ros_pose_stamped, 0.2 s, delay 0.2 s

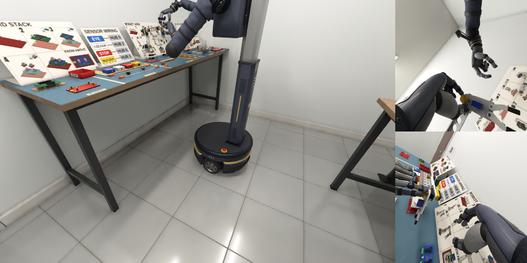R 700 -161 1103, 15 21 -97, 56 79 26, 34, tips 15 23 124, 23 71 125, 6 71 125, -10 40 66, -21 39 60. L 610 -25 1081, 100 0 -1, -1 41 -91, 8, tips 15 -31 124, 15 -64 125, 7 -43 74, -10 -40 66, -22 -39 60. Base. Camera -370 1203 1127, 39 -73 -55, -88 -48 2
right_pose: {position: {x: 0.7002, y: -0.1605, z: 1.1030}, orientation: {x: 0.300, y: 0.945, z: 0.123, w: 0.039}}
right_gripper: {position: 0.0336}
right_thumb: {thumb_x: 0.0146, thumb_y: 0.0227, thumb_z: 0.1242}
right_index: {index_x: 0.0235, index_y: 0.0711, index_z: 0.1251}
right_middle: {middle_x: 0.0064, middle_y: 0.0713, middle_z: 0.1249}
right_ring: {ring_x: -0.0096, ring_y: 0.0401, ring_z: 0.0659}
right_little: {little_x: -0.0215, little_y: 0.0394, little_z: 0.0598}
left_pose: {position: {x: 0.6096, y: -0.0250, z: 1.0807}, orientation: {x: -0.387, y: 0.597, z: -0.384, w: 0.589}}
left_gripper: {position: 0.0082}
left_thumb: {thumb_x: 0.0153, thumb_y: -0.0305, thumb_z: 0.1241}
left_index: {index_x: 0.0154, index_y: -0.0641, index_z: 0.1250}
left_middle: {middle_x: 0.0065, middle_y: -0.0433, middle_z: 0.0742}
left_ring: {ring_x: -0.0102, ring_y: -0.0398, ring_z: 0.0662}
left_little: {little_x: -0.0215, little_y: -0.0391, little_z: 0.0598}
base: {forward: 0.0000, left: 0.0000, turn_left: 0.000}

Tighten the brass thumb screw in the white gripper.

right_pose: {position: {x: 0.7001, y: -0.1616, z: 1.1028}, orientation: {x: 0.300, y: 0.945, z: 0.123, w: 0.039}}
right_thumb: {thumb_x: 0.0146, thumb_y: 0.0228, thumb_z: 0.1242}
right_index: {index_x: 0.0235, index_y: 0.0704, index_z: 0.1251}
right_ring: {ring_x: -0.0096, ring_y: 0.0402, ring_z: 0.0664}
right_little: {little_x: -0.0213, little_y: 0.0394, little_z: 0.0599}
left_pose: {position: {x: 0.6102, y: -0.0261, z: 1.0816}, orientation: {x: -0.402, y: 0.583, z: -0.400, w: 0.582}}
left_gripper: {position: 0.0000}
left_thumb: {thumb_x: 0.0179, thumb_y: -0.0590, thumb_z: 0.1122}
left_index: {index_x: 0.0196, index_y: -0.0367, index_z: 0.1137}
left_middle: {middle_x: 0.0065, middle_y: -0.0434, middle_z: 0.0710}
left_ring: {ring_x: -0.0103, ring_y: -0.0398, ring_z: 0.0633}
left_little: {little_x: -0.0203, little_y: -0.0389, little_z: 0.0567}
